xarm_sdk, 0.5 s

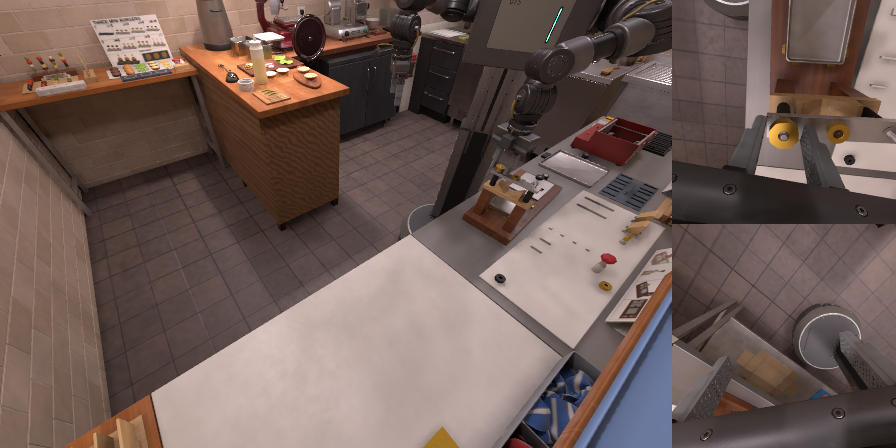R 431 -351 1186, 0 0 -100, -91 -42 0, 110. L 581 55 1086, 0 0 -100, 56 83 0, 37. Base. Camera 1477 -88 1580, -64 -30 -71, -44 90 0
right.set_servo_cartesian([430.8, -351.0, 1185.9, -180.0, 0.0, -65.3])
right.set_gripper_position(850)
left.set_servo_cartesian([580.9, 54.7, 1086.0, -179.9, 0.1, 146.0])
left.set_gripper_position(282)
base.move(0.0, 0.0, 0.0)

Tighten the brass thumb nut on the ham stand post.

right.set_servo_cartesian([430.7, -351.1, 1185.7, -180.0, 0.0, -65.3])
left.set_servo_cartesian([580.8, 54.4, 1085.7, -180.0, 0.1, 166.2])
left.set_gripper_position(0)
